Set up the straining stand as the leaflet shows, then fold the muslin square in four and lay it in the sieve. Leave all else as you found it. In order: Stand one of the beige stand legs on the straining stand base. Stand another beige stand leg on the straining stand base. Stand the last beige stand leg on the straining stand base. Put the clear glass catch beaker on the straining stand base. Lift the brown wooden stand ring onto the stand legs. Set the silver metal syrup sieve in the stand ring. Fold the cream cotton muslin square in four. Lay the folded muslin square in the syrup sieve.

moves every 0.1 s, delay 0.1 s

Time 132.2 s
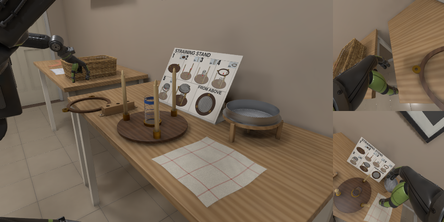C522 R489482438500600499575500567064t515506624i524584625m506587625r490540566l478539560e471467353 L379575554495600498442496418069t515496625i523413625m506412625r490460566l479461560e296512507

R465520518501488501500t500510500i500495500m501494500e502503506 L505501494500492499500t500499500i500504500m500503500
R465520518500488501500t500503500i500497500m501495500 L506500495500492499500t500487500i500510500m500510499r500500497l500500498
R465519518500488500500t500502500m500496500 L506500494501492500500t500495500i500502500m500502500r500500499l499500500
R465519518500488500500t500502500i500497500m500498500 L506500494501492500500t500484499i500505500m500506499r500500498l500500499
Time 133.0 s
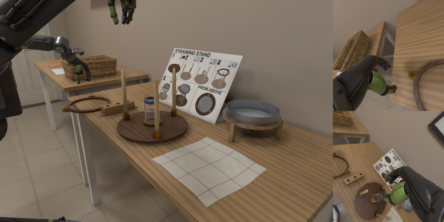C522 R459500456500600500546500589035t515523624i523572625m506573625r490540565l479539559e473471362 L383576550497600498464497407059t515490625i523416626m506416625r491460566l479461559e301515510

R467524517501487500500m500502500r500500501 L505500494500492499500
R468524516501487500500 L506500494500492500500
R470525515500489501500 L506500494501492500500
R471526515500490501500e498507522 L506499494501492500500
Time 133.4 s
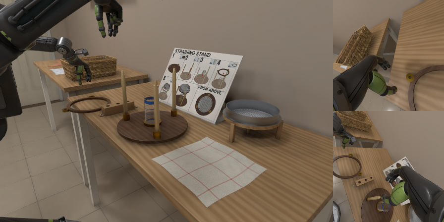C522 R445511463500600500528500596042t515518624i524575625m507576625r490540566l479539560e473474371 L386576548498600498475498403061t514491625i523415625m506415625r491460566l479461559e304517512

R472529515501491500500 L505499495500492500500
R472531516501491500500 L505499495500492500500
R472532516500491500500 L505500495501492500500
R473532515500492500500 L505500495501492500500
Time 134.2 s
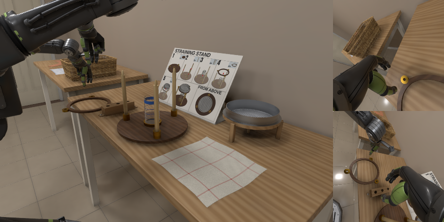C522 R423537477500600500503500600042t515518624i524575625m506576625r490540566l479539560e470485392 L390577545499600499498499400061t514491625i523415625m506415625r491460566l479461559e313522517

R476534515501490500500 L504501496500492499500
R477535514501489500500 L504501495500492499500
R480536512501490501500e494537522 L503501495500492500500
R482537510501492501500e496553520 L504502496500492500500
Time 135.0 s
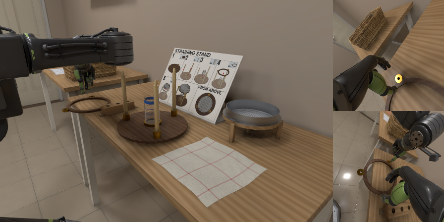C522 R406572489500600500480500598042t515518624i524575625m506576625r490540566l479539560e465518409 L394582542500600500520500402061t514491625i523415625m506415625r491460566l479461559e322527519

R500538499500500500500e494538497 L502518496
R501531498e494534495 L501515498
R500521499 L500510499
R500514499 L499507498
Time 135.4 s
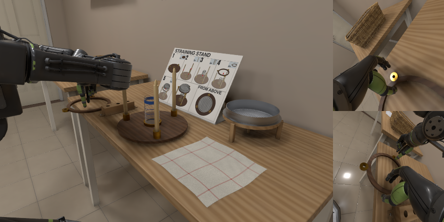C522 R406588489500600500480500598042t515518624i524575625m506576625r490540566l479539560e462536408 L395589541500600500520500402061t514491625i523415625m506415625r491460566l479461559e324529519

R499506499
hold
L500498499
R500499499
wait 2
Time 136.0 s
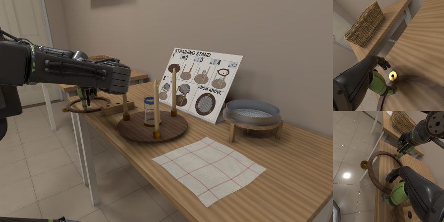C522 R406591489500600500480500598042t515518624i524575625m506576625r490540566l479539560e461539407 L395591541500600500520500402061t514491625i523415625m506415625r491460566l479461559e324530519

hold
L500499499
R500501498 L500501499
R500503498 L500502499
R500504499e496510499 L500503499
R500504499 L500504498
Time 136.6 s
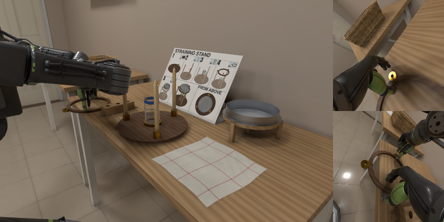C522 R406592489500600500480500598042t515518624i524575625m506576625r490540566l479539560e461539407 L395592541500600500520500402061t514491625i523415625m506415625r491460566l479461559e324530519

R499505499e496511499 L500505498
R500505499 L500505498
R499504499e496509499 L500504499
R500504499 L500503500
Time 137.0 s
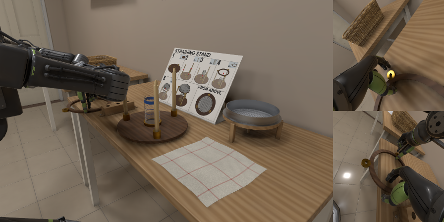C522 R405594489500600500480500598042t515518624i524575625m506576625r490540566l479539560e460544406 L395594541500600500520500402061t514491625i523415625m506415625r491460566l479461559e325531519

R500504498 L500503500
R500502499 L500502499
hold
L499499499
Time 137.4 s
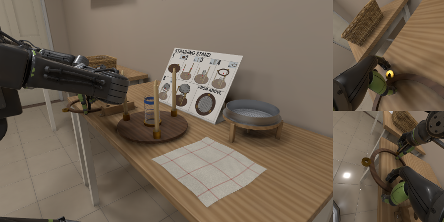C522 R405596490500600500480500598042t515518624i524575625m506576625r490540566l479539560e459546406 L395596541500600500520500402061t514491625i523415625m506415625r491460566l479461559e325532519

L499499499
hold
Rt500504500i500497500m500497500 Lt501497500i500503500m500503500
Rt500512500i500489500m500489500 Lt501489500i500512500m500512500
Rt500512500i500489500m500489500
Rt500511500i500489500m500488500 Lt500494500i500503500m500503500
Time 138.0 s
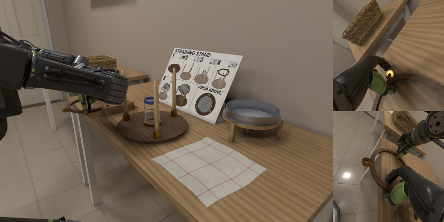C522 R405596489500600500480500598033t515523624i524571625m507571625r490540566l479539560e459546406 L395596541500600500520500402053t515488625i523420626m506420625r491460566l479461559e325532519

Rt500502500i500499500m500499500 Lt500495499i500502500m500502500
Ri500498500m500498500 Lt500489498i500505499m500505499r500500497l500500498
Rt500501500i500498500m500499500 Lt501486497i500508498m500508498l501500497
R500499498t500507498i499495499m500495499r500500498l500500498 Lt501488498i499507499r500500497
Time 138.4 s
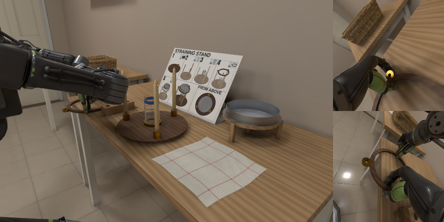C522 R405596490500600500480500598017t515531624i524563625m507563625r490540566l479539560e459546406 L395596541500600500520500402037t515479624i523427625m506427625r491460565l479461559e325532519

Rt501512497i499493498m499494498r500500497l501500497 Lt501488498i499507499m500507499r500500497l501499497
Rt501512496m499494497r500500497
Ri499493498m500493498r500500497l501501497 Lr499500497l500500498
Ri499493498m500493498r500500497 Lt501489498i500505499m500505499r499500497l500500498
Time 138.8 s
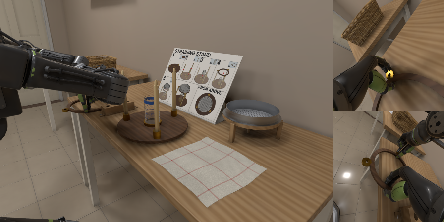C522 R405596489500600500480500598010t515536623i524560625m506560625r490540563l479539557e459546406 L395596541500600500520500402034t515478624i523429625m506429625r491460561l479460555e325532519

Rr500500497l500500498 Lt500491498i500504499m500504498l500500498
Rr500500497l500500498 Lt500493499i500503500m500503499r500499498l500499498
Rl500500498
Rr500501497l500501498 Lr500499499l500499499
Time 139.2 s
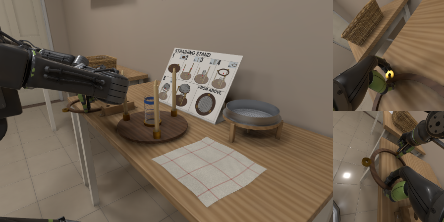C522 R405596489500600500480500598009t515535623i524560625m506560625r490540559l479540554e459546406 L395596541500600500520500402035t515478624i524429625m506429625r490460558l479460552e325532519

Lt500494499r500499499l500499499
Li499502499m500502499r500498499
Rr499501499l500501499 Lt500495499
Li500501500m500502500r500499501l500500501
Lt501492499i500503500m500503500
Rr500501499 Lt501489498i500505499m500504499
Lt501490498i499504499r499500499l501500499
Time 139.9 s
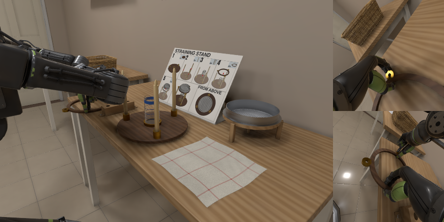C522 R405596489500600500480500598009t515535623i524560625m506560625r490542556l478542551e459546406 L395596541500600500520500402034t515478624i524429625m506429625r490458557l478458552e325532519

Li499505499m500505499
Lt500491498m500504499r500499499l500500499
Lt501490498
Lt501486497i499506499m500507498
Lt501485497i499507499
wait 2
L500498499
R499498499
R499497499 L500497499
R500496499 L500496499
R499495499 L500495500
R499494498 L500494500
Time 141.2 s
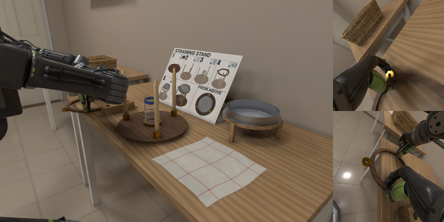C522 R405595489500600500480500598009t515535623i524560625m506559625r490542556l478542551e459546406 L395595541500600500520500402034t515478624i523430625m506430625r490457556l478458551e325532519

R499494498 L500494499
R500494498 L500493499
R500494499 L500493499
R500493499 L500493499
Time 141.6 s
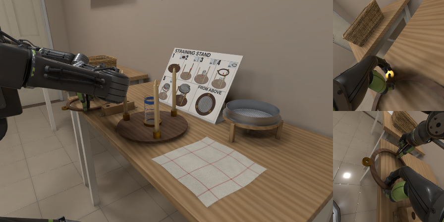C522 R405593489500600500480500598009t515535623i524560625m506560625r490542556l478542551e459545406 L395593541500600500520500402034t515478624i523430625m506430625r490457556l478458551e325531519

R500493499 L500493499
R500493499 L500492499
R499495498
R499497498 L500496499
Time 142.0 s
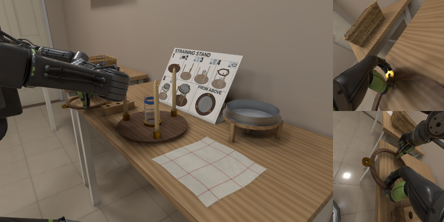C522 R405591490500600500480500598009t515535623i524560625m506560625r490542556l478542551e460544406 L395591542500600500520500402034t515478624i523430625m506430625r490457556l478458551e324530519

hold
hold
hold
R500495498 L499495499
R501490498 L499491499
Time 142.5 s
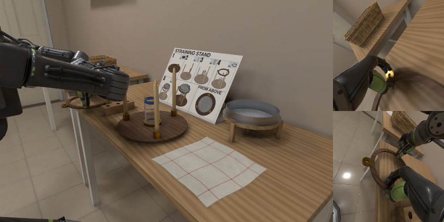C522 R405591489500600500480500598009t515535623i524560625m506560625r490542556l478542551e460543406 L395591542500600500520500402034t515478624i523430625m506430625r490457556l478458551e324530519

R501485498 L500485499
R501482498 L500481499
R501479498 L500478498
R501478498 L501476498
